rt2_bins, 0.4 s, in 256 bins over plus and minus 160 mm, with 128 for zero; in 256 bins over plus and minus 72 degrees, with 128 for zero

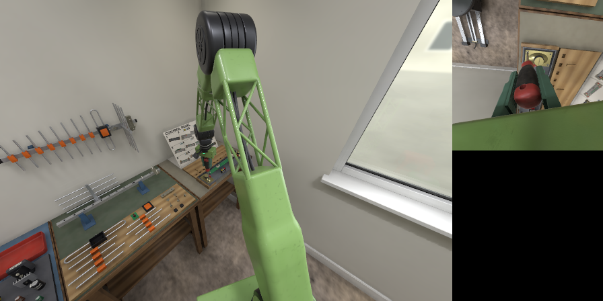R 740 81 158, 0 0 -100, 60 80 0, 32. Base. Camera 25 170 761, 79 -23 -56, -28 -96 0

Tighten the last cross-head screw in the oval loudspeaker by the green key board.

0 128 128 128 128 128 90 254 128 128 128
